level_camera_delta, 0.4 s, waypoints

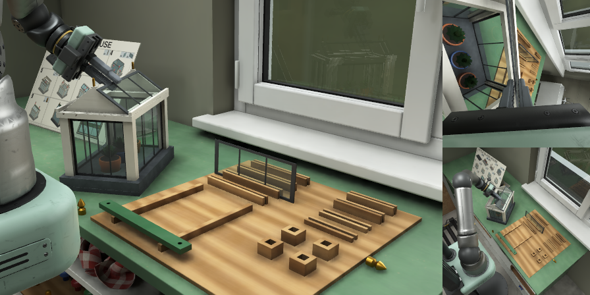R -233 206 1053, 78 60 -17, 59 -80 -12, 8. Camera 1209, 0 32 95, 100 0 0

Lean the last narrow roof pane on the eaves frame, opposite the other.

R473468505501498501501
